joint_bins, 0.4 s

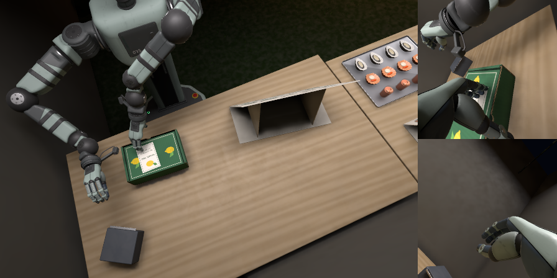R joints 84 64 63 103 -48 29 -107, 633 -293 975, 88 8 -47, 47 5 88, 13, tips 13 34 104, 18 60 105, 4 60 105, -11 61 102. L joints 123 -14 59 99 39 6 -12, 418 -150 873, -5 4 -100, -79 61 7, 81, tips 12 11 103, 18 -88 105, 3 -89 105, -11 -91 102. Torso joints 669. Base. Camera 863 42 1732, -36 7 -93, 35 93 -6

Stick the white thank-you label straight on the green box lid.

128 128 128 130 127 129 127 87 127 115 129 128 129 128 128 129 128 128 129 128 136 132 133 131 130 121 129 219 128 119 129 128 135 129 127 137 128 128 134 128 128 128 128 128
